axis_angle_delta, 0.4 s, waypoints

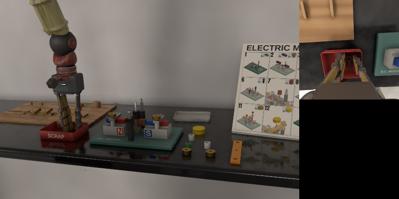R 500 -265 25, 0 0 -100, -28 -96 0, 28. Camera -516 -565 376, 97 4 -26, 3 -100 -5

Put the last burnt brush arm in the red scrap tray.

position: -0.6 -1.1 7.4
